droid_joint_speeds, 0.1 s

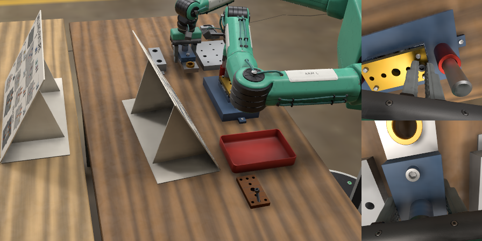R joints 91 26 -94 76 -89 86 -64, 701 -143 29, 0 0 -100, 92 39 0, 56. L joints 90 22 -85 105 90 -95 -100, 524 19 89, 1 -1 -100, -5 -100 0, 11. Torso joints 524. Camera 508 1461 958, 9 -79 -61, -99 -16 5

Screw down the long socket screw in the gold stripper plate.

[0.00, 0.00, 0.00, 0.00, 0.00, 0.00, 0.00, 0.58, 0.04, 0.01, -0.04, 0.00, 0.02, 0.05, -2.12, 1.00, 0.001]
